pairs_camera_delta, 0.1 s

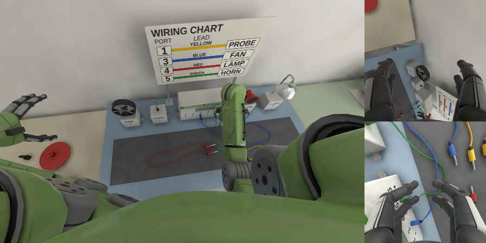R 232 1 777, 12 44 89, -13 89 -43, 26, tips 19 -21 146, 18 21 147, -18 22 147, -18 -22 147. L -488 -12 488, 1 -31 95, 4 -95 -31, 126, tips 18 74 147, 18 -74 147, -18 -74 147, -18 74 147. Base. Head -9 63. Camera 778, 0 -45 -89

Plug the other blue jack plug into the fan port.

R: position x=+9 y=+1 z=+5 rotation rx=-0.3 ry=-2.7 rz=-6.8 grip=+1 thumb thumb_x=+0 thumb_y=+0 thumb_z=+0 index index_x=+0 index_y=+0 index_z=-1 middle middle_x=+0 middle_y=+0 middle_z=+0 ring ring_x=+0 ring_y=+0 ring_z=+0 | L: position x=+0 y=+0 z=+0 | base forward=+0 left=+0 turn_left=+0.0
